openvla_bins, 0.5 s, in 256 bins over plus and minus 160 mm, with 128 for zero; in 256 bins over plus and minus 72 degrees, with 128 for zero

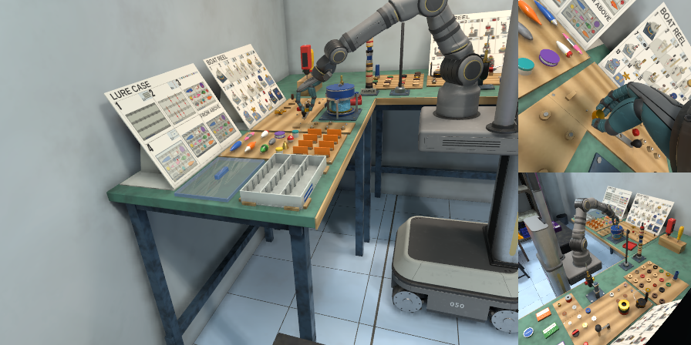R 171 -233 1319, 11 90 42, -91 -8 40, 13, tips 13 26 104, 20 51 105, 5 51 106. Base. Camera 1223, -11 -90 -42

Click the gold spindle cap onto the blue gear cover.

179 63 133 129 127 129 1 128 128 128 128 128 128 128 128 128 128 128 128
